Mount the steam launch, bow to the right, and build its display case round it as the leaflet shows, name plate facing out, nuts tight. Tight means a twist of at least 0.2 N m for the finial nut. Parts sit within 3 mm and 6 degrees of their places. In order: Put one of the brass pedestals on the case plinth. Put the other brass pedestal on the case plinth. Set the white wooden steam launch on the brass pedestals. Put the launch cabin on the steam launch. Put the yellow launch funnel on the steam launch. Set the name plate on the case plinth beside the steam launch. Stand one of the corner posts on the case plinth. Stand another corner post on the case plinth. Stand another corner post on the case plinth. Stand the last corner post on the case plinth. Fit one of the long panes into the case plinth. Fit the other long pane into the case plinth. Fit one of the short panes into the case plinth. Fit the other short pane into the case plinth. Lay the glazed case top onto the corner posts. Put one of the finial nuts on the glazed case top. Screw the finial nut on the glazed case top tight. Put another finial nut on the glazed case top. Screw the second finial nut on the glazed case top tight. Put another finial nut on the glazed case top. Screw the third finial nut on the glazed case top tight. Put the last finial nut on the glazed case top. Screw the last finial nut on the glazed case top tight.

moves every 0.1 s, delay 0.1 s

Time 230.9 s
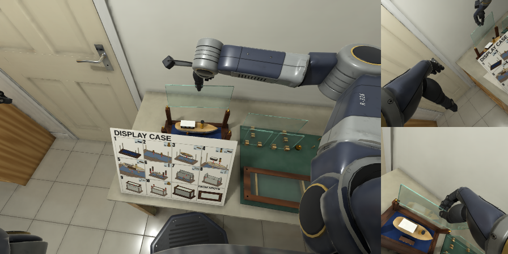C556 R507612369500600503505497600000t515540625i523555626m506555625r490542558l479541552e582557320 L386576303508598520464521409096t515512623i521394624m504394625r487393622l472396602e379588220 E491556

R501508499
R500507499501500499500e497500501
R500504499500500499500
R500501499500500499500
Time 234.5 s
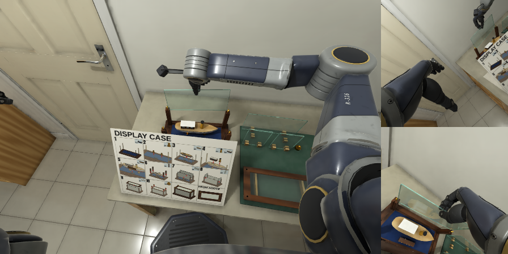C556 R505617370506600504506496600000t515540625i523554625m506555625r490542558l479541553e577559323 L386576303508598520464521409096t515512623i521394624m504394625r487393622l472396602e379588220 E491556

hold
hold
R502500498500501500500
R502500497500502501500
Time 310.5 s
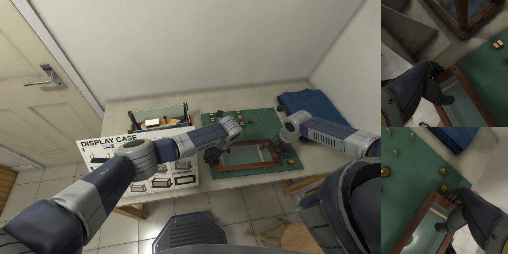C556 R588676336451587494586550511066t515506624i521588625m504588625r487588621l473588610e618577275 L532677330550587506586450510066t515494625i521412625m504413625r488412622l473412609e464604293 E491556

L499499498r500502500
Li500502500
Rr500499501
R499496501 L499496501
R499491504 L499492503
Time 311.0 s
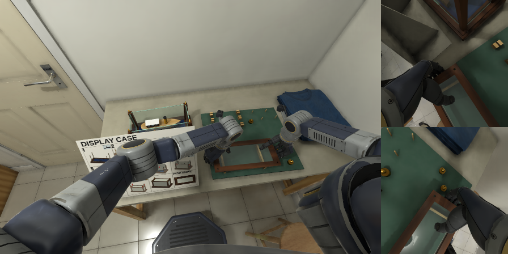C556 R588676336451587494586550511066t515506624i521588625m504588625r487588622l473588610e618577275 L532676330550587506586450510066t515494625i521413625m504413625r488412622l473412609e464604293 E491556

R498484509e500491508 L499484508
R498476514e499487511 L499476514e501487510
R497470519e498485513 L497470519e502482512
R495467522e497485515 L495467521e502481511
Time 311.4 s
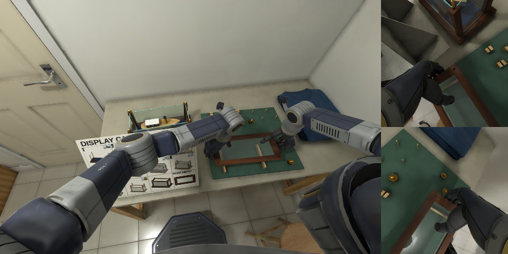C556 R588669341451587494586550511066t515506624i521587625m504588625r487588622l473588610e618572278 L532669334550587506586450510066t515494625i521413625m504413625r488413622l473412609e464600295 E491556

R493467523r500499499e495486517 L493467522500499500500e502481511
R491467524e493487520 L492468524r499500500
R488468526500499500500 L489469525
R486471527 L485471525i500500499
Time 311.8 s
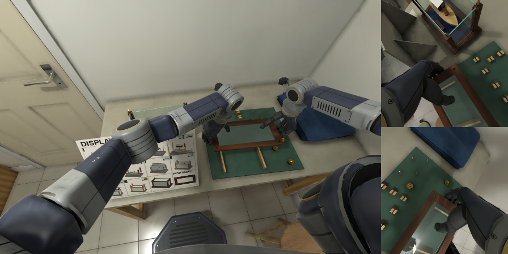C556 R585654353451587494586549511066t515506624i521587625m504588625r487587621l473588610e616566285 L529654346550587506586450511066t515494625i521413625m504413625r487413622l473412609e464592300 E491556

R482474527 L481474525500499500500r501500500
R478476526500499500500 L478476525
R474480525i500499500e481493528 L475480525500499500500
R470483525500499500500e478493529 L471484523i500500501
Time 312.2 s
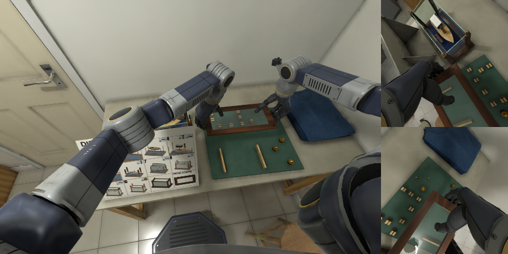C556 R577643365451587493586550512066t515506624i521587625m504588625r487587621l473588610e611562295 L520643358550587506586450512066t515494625i521413624m504413625r488412622l473412609e462585304 E491556

R467487523r500500501e476497528 L467488520500499500500
R464491521e475501526 L465491518i500501501
R463495518500499500500e474502524 L463494516
R461497515e471503525 L461497513500499500500
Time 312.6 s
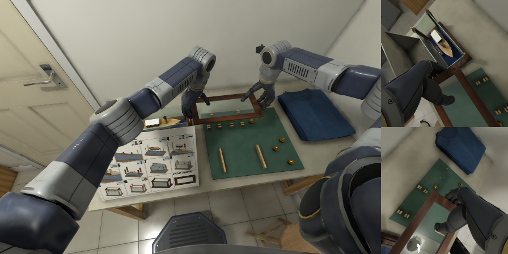C556 R562638376451587492586550513066t515506624i521587625m504588625r487588622l473588610e601560306 L506638367549587507586450513066t515494625i521412626m504413625r488412622l473411609e456581306 E491556

R460499512e471503522 L460499510
R458501508 L459501506500499500500
R458502505501499500500 L459502503
R458503503r500500499 L458503501500499500500
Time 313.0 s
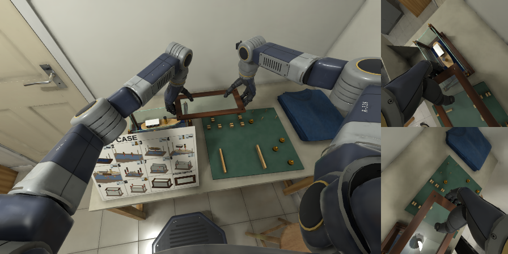C556 R544639381451587492586550513066t515506624i521587625m504588625r487588622l473588610e589561316 L488638372550587507585450514066t515494625i521413626m504413625r488412622l473411609e445583307 E491556

R458503500500499500500e470504515 L458503498500498500500r499500500e470505495
R457502497500499500500e471503513 L458503495
R457502495500499500500i501500500e471503511 L458503493
R458502493500499500500e472503509 L458503492500499500500
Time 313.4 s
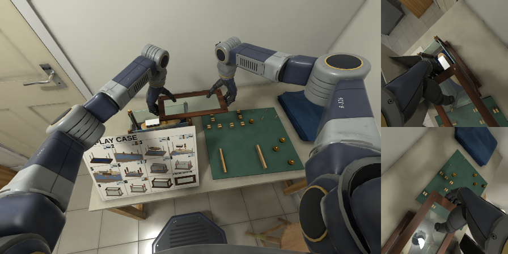C556 R525640381451587491585550515066t515506624i521587625m504588625r487588621l473588609e577563321 L469640371549587508585450516066t515494625i521412626m504413625r487412622l473411609e431586304 E491556

R459503492500499500500r500500501e471504508 L459503490
R459504491500499500500i499499500e470505507 L459503489500499500500
R459504491e467505507 L460504489r501501500
R460505492500499500500r500499500 L461506489499499500500
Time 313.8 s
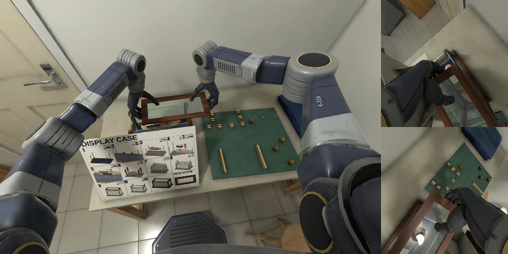C556 R507642378451587489585550516066t515506624i521587625m504588625r487589622l473588609e565564325 L451642368550586509585450517066t515494625i521413626m504413625r487412622l473411609e417590298 E491556

R464506493 L465506491
R470507495 L470507493500499501500i500501499
R478506496r500499499 L478506495
R487504497500499500500 L487504497
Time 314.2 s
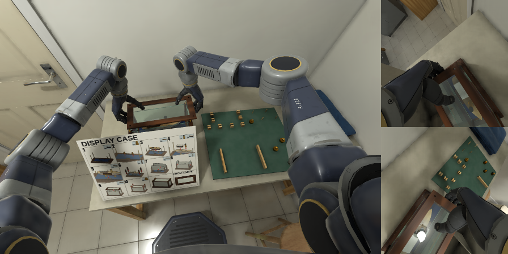C556 R494645376451587489585550517066t515506624i521587625m504588625r487588622l473588609e552567327 L438645365549587509585450518066t515494625i521413625m504413625r488412622l473411609e409593291 E491556

R494502498 L494502498i500501500
hold
hold
hold
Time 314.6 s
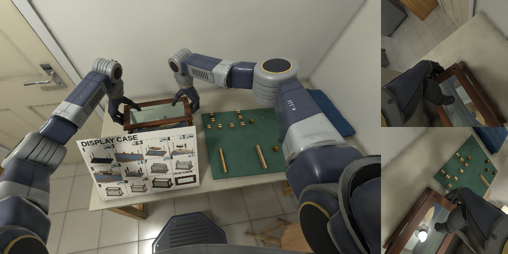C556 R489646376452587488585550517066t515506624i521587625m504588625r487588621l473588609e548569326 L434646364549587509585450518066t515494625i521413625m504413625r488412622l473411609e408594289 E491556

Li500500501
Rr500500501
R502499498 L502498499
hold
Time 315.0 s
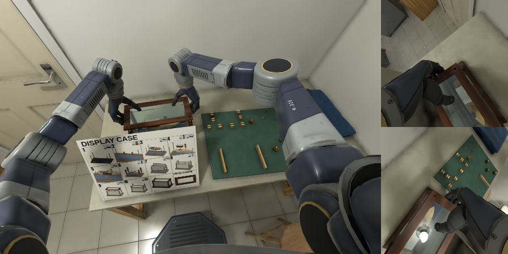C556 R489646376452587488585550517066t515506624i521587625m504588625r487588622l473588609e548569326 L434646364549587509585450518066t515494625i521412626m504413625r488412622l473411609e408594290 E491556

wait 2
R501499499 L501499498r499500500
L501500498
R501500499
R501501499i501499500 L501501499
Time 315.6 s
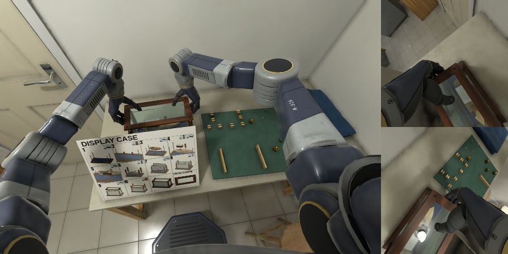C556 R490646376452587488585550517066t515506624i521587625m504588625r487588622l473588609e549569326 L434646364549587509585450518066t515494625i521413626m504413625r487412622l473411609e408594290 E491556

R501502499501500500500 L502502499500499500500
R501502499 L502503499r501500500
R502502499r500500499 L502503498
R502502499 L501502498i500501499
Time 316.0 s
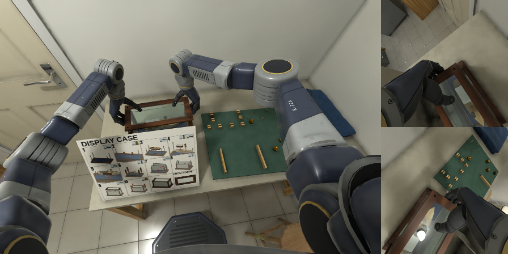C556 R490648376451587489585550518066t515506624i522587625m504588625r487588622l473588609e549569326 L434647364549587510585450519066t515494625i521413626m504413625r487412622l473411609e408595290 E491556

R501502499500499500500i499500501r500499499 L501501499r500501500
Rr500499500 L501501499
hold
R501500498i500499500 L501500498
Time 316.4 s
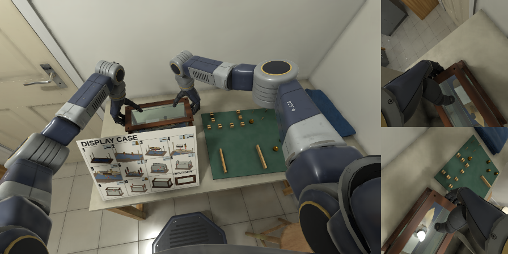C556 R490649376452587488585550518066t515506624i521588626m504588625r487588621l473588609e549570326 L435648364549587510585450519066t515494625i521413625m504413625r488412622l473411609e409595290 E491556

R501501498 L501501498
Li499500501
R500501499i500499499 L500501499
hold
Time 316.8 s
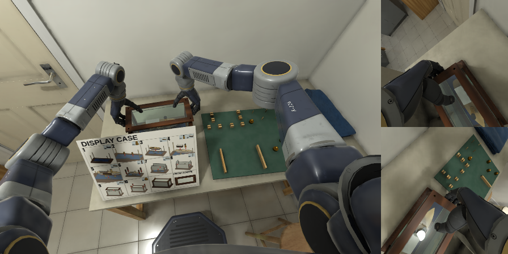C556 R490649376452587488585550518066t515506624i521588626m504588625r487588621l473588609e549570326 L435649364549587510585450519066t515494625i521413625m504413625r488412622l473411609e409595289 E491556

R501501499 L501501499i500501500
hold
R501500498 L501500498
R501501498 L501501498
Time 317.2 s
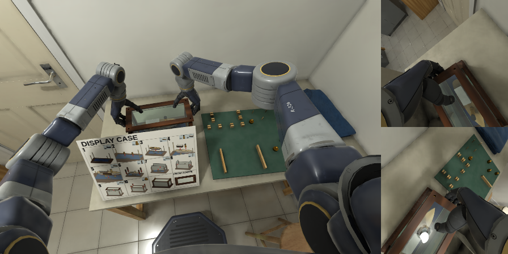C556 R490650376452587488585550518066t515506624i521587625m504588625r487588621l473588609e548571326 L435650364549587510585450519066t515494625i520412626m504413625r488412622l473411609e409595289 E491556

Li501501500
L501500499
hold
hold
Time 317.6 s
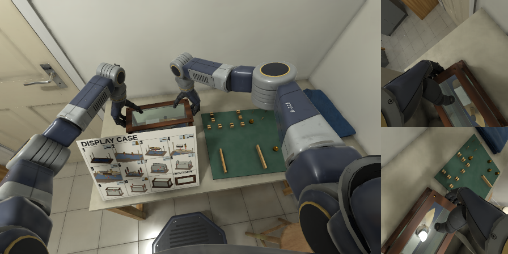C556 R490651376452587488585550518066t515506624i521587625m504588625r487588621l473588609e548571326 L435651364549587510585450519066t515494625i521413625m504413625r488412622l473411609e409596289 E491556

R502499498501501500500 L498498498501500500500
R504499498501502500500 L497497498502500500500
R503500499501501500500i500500501r500500501e500498500 L498500498e497497500
R502503499e497499500 L499503499
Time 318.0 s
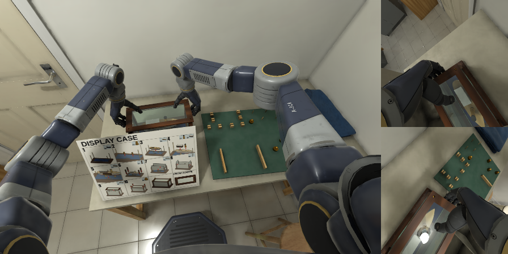C556 R491651376451587490585550518066t515506624i521587625m504588625r487588621l473588609e549571326 L434650364549586511585450518066t515494625i521413625m504413625r488412622l473411609e408596288 E491556

R501503498 L500503499
R501502498i500499500 L501502498i499501500
Rr500500499
R502500499 L502500499
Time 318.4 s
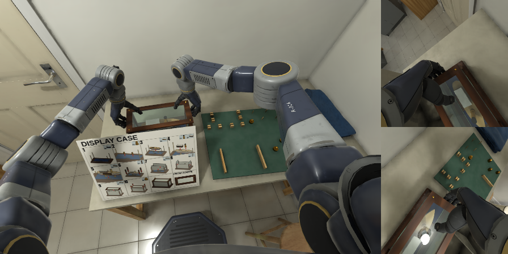C556 R491652376451587490585550518066t515506624i521588626m504588625r487588622l473588609e549571326 L434652364549586511585450518066t515494625i521413625m504413625r488412622l473411609e408596288 E491556

R501500500r500499499 L501500500
R500500500i500499499 L500500500
R499500498 L499499499
R499500497 L499500498
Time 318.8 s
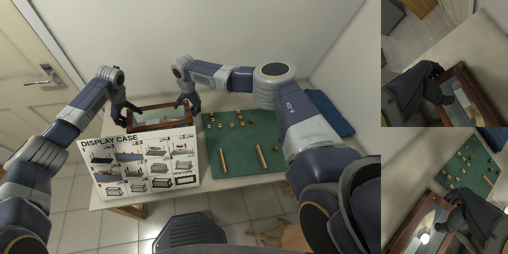C556 R491652376451587490585550518066t515506624i521587626m504588625r487588621l473588609e549571326 L434652364549586511585450518066t515494625i521413625m504413625r488412622l473411609e408596288 E491556

R500500497r500500501 L500500497
R501500497 L502500497i501500500
R502500498 L502500498
R502501500i500500501r500499500 L501501500
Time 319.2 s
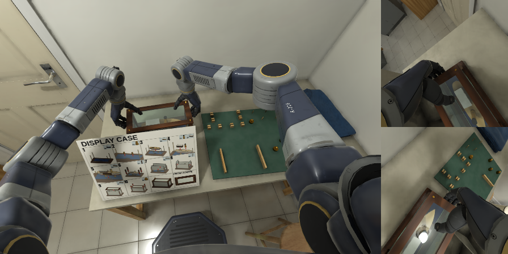C556 R491653376451587490585550518066t515506624i521587625m504588625r487589622l473588609e549571326 L434653364549586511585450518066t515494625i521413625m504413625r488412622l473411609e408596288 E491556

R501502500 L501501500
R500501499 L500501499
hold
hold
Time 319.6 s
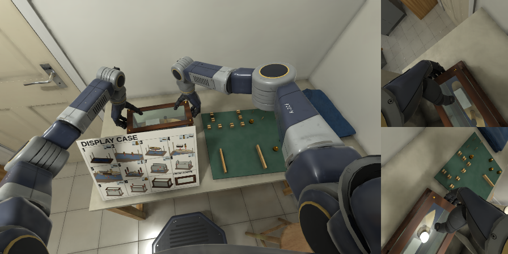C556 R491654376451587490585550518066t515506624i521587626m504588625r487588622l473588609e549572326 L434654364549586511585450518066t515494625i521413625m504413625r488412622l473411609e408596288 E491556

hold
R502500499 L500499499
R503500499 L498500498
R505499500 L496500498
R506499500 L495499498
R507497500 L495497498
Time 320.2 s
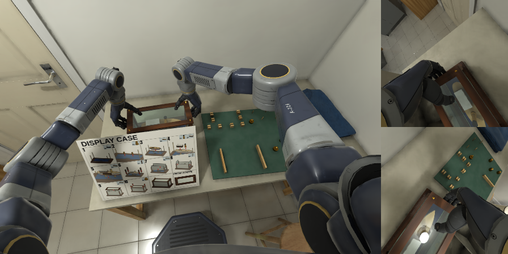C556 R492654376451587490585550518066t515506624i521587626m504588625r487588622l473588609e549572326 L432654364549586511585450518066t515494625i521413625m504413625r488412622l473411609e408597288 E491556

R506495499 L496495497
R503490499 L498490498
R502485499 L499484499
R501480499 L500480499
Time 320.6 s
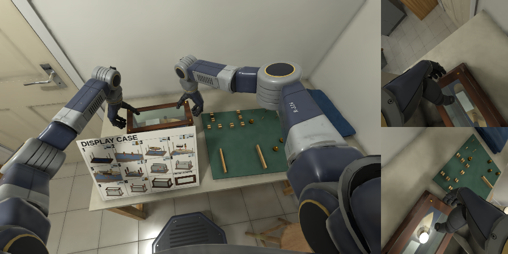C556 R494652377451587490585550518066t515506624i521587626m504588625r487588622l473588609e551571326 L430652363549587511585450518066t515494625i521413625m504413625r488412622l473411609e406596287 E491556

R501479498 L501480498
R500484498 L501484498
R500489499 L500489499
Re498495500 L500494499
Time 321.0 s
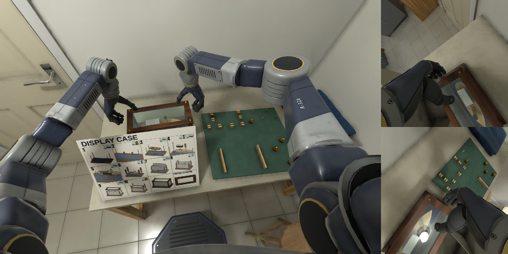C556 R494644377451587490585550518066t515506624i521587626m504588625r487588622l473588609e553567327 L430644363549587511585450518066t515494625i521413625m504413625r488412622l473411609e405594288 E491556

R501498499
hold
hold
L497495498500504501500
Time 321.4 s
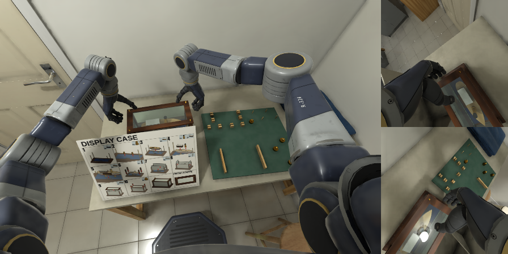C556 R494643377451587490585550518066t515506624i521587626m504588625r487588622l473588609e554566327 L430642363549587511585450518066t515494625i521413625m504413625r488412622l473411609e405593288 E491556

L492490496500508502500
L484482493500514505500e487487497
L478475491501520507500
L475470487502524507500
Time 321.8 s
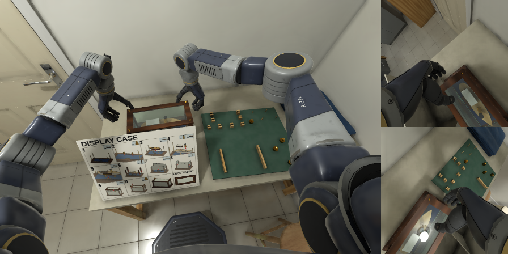C556 R494643377451587490585550518066t515506624i521587626m504588625r487588622l473588609e553566327 L428639362548588507587452511066t515494625i521413625m504413625r488412622l473411609e401591287 E491556

L473467484503526508500
L472465482505526508500
L473464479506526506500e471486471
L474464477507527505500e472487466
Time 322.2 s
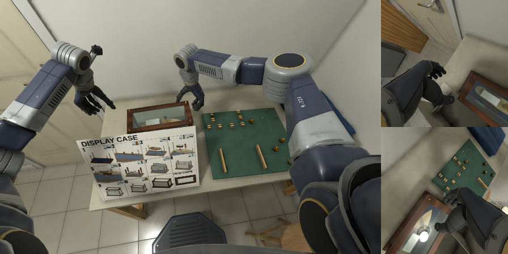C556 R494643377451587490585550518066t515506624i521587626m504588625r487588622l473588609e554566327 L414624355535594494589465470066t515494625i521413625m504413625r488412622l473411609e391585279 E491556

L475466475508527504500e475492461
L476468472508527504500e479496458
L477469470508527504500e482498455
L479471469508527504500e487499457
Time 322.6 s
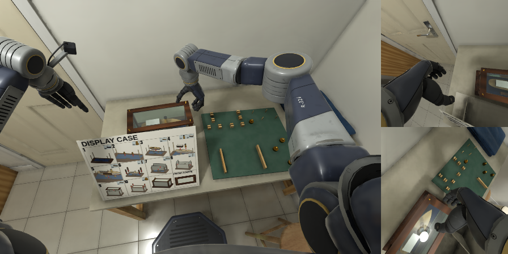C556 R494643377451587490585550518066t515506624i521587626m504588625r487588622l473588609e554566327 L402610344525597493571477433066t515494625i521413625m504413625r488412622l473411609e379581261 E491556

L481473468508527504500e491502456
L484475467508526505500
L486477466508526506500
L488478466508526507500
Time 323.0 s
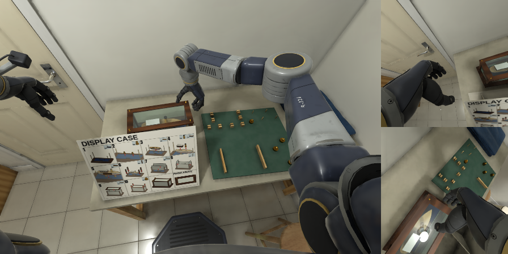C556 R494643377451587490585550518066t515506624i521587626m504588625r487588622l473588609e554566327 L392597331515599497538491408066t515494625i521413625m504413625r488412622l473411609e375582241 E491556

L490479466509526507500
L492479465510526506500
L494479464510526505500
L495482466509524503500e508509478
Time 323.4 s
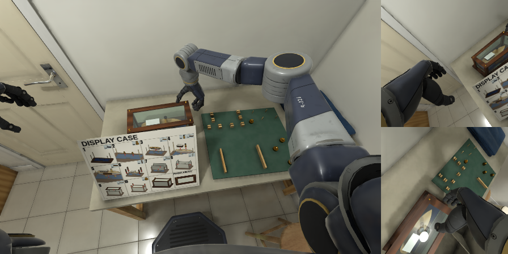C556 R494643377451587490585550518066t515506624i521587626m504588625r487588622l473588609e554566327 L387589318506600506504506400066t515494625i521413625m504413625r488412622l473411609e378587225 E491556

L496484470508521501500e506505484
L498488478506516500500
L500492486504510499500
L501496493
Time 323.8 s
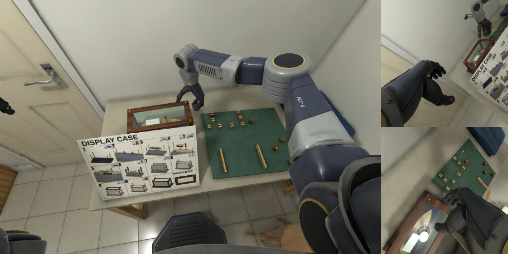C556 R494643377451587490585549518066t515506624i521587626m504588625r487588622l473588609e554566327 L385581304506598519468520407066t515494625i521413625m504413625r488412622l473411609e381590218 E491556

L501499497500501500500
hold
hold
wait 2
L502500499499500500500
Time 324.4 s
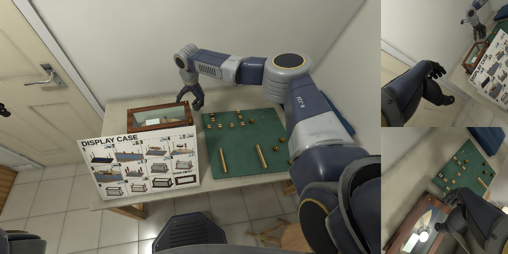C556 R494643377451587490585549518066t515506624i521587626m504588625r487588622l473588609e554566327 L385580302508598520465522409066t515494625i521413625m504413625r488412622l473411609e381591217 E491556

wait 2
L501500499
hold
R502500499
R508500500500497500500
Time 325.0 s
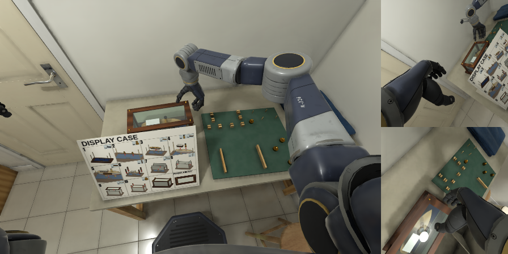C556 R494643377451587490585549518066t515506624i521587626m504588625r487588622l473588609e554566327 L385580302508598519465521409066t515494625i521413625m504413625r488412622l473411609e381590217 E491556

R516501501501492500500
R528501502501485499500
R539502502501480498500
R546503502501476499500e537497492
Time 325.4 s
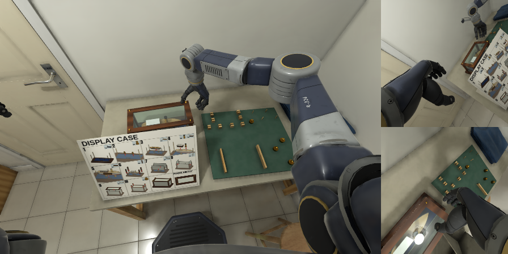C556 R501643378454587485583549529066t515506624i521587626m504588625r487588622l473588609e560566327 L385580302508598519465521409066t515494625i521413625m504413625r488412622l473411609e381591217 E491556

R549503500501473501500e540496490
R549503498501472501500e541499486
R548504495501472502500e538502485
R546505493501472502500e536503483
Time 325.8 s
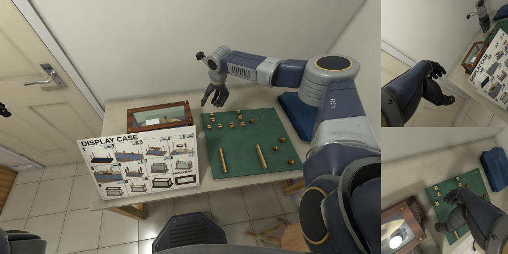C556 R522645378463588470565548560066t515506624i521587626m504588625r487588622l473588609e577565322 L385580302508598520465521409066t515494625i521413625m504413625r488412622l473411609e381590217 E491556

R544505491501473502500e533504481 L501499499
R542505489501473501500e530506480
R542507488501473501500e527506480
R542509486502473501500e527507477
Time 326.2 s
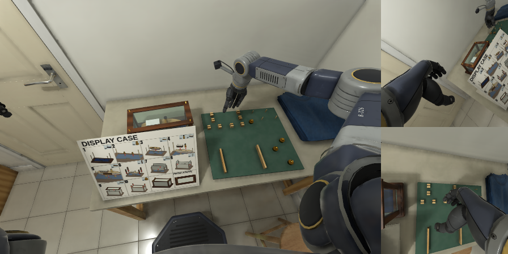C556 R542648374476588458533548581066t515506624i521587626m504588625r487588622l473588609e592567314 L385581302508598519465521409066t515494625i521413625m504413625r488412622l473411609e381591217 E491556

R542509484503473500500e526508475
R541511482505473500500e526508472
R540513480506474500500e525508470
R539513479507475500500e523509468
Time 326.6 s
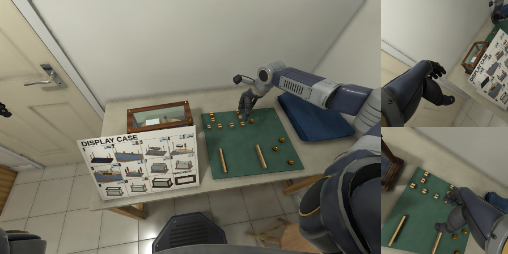C556 R561652368494590456496544590066t515506624i521587626m504588625r487588622l473588609e605570302 L385580302508598519465521409066t515494625i521413625m504413625r488412622l473411609e381590217 E491556

R537513478508476501500
R534513479508478501500
R532513480508480501500
R530513480508482502500
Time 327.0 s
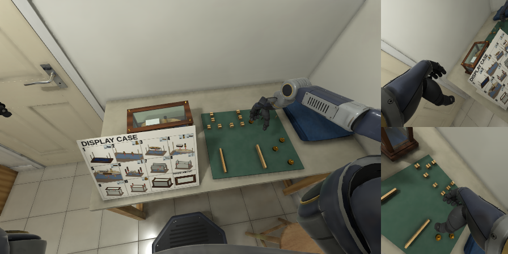C556 R578658359507594467463533587066t515506624i521587626m504588625r487588622l473588609e614575287 L385580302508598519465521409066t515494625i521413625m504413625r488412622l473411609e381590218 E491556

R528512480507483503500
R526512481507484503500
R525512481506484503500e501516474
R525512480506484504500e500513478
